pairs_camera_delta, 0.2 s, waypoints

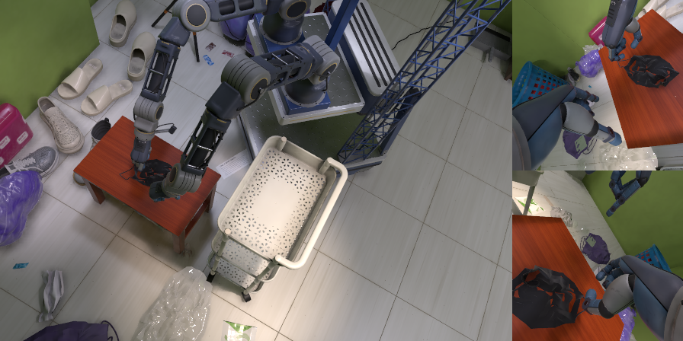R -388 -26 1477, -16 41 90, -26 86 -44, 12, tips 14 22 91, 14 57 91, 5 36 62, -8 33 55. L -292 82 1367, 6 42 91, 99 6 -9, 44, tips 12 -2 106, 15 -83 106, 4 -33 68, -8 -34 55. Camera 1842, 16 -40 -90

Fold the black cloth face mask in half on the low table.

R: position x=+0 y=+0 z=+0 grip=+1 thumb thumb_x=+0 thumb_y=-1 thumb_z=-1 index index_x=+1 index_y=+0 index_z=+0 middle middle_x=+0 middle_y=+1 middle_z=-1 ring ring_x=+0 ring_y=+0 ring_z=+0 | L: position x=+0 y=+1 z=+1 rotation rx=+0.0 ry=+0.1 rz=+0.2 grip=+15 thumb thumb_x=+1 thumb_y=+10 thumb_z=-2 index index_x=-3 index_y=-4 index_z=-1 middle middle_x=+0 middle_y=-3 middle_z=-5 ring ring_x=+0 ring_y=-1 ring_z=+1
